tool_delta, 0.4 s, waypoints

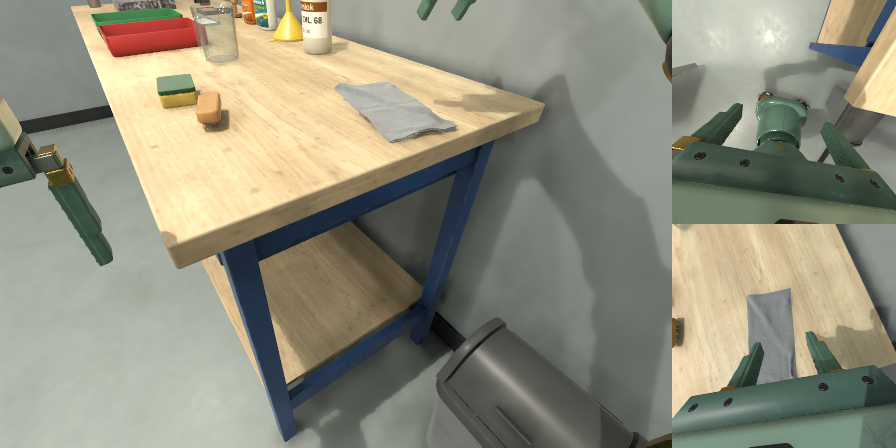R 167 78 603, -27 86 43, 90 7 43, 60. L -245 190 155, 7 99 -11, 83 0 56, 110. Camera 1133, 0 65 76, 100 0 0

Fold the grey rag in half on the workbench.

R428500463494483497500 L500500500
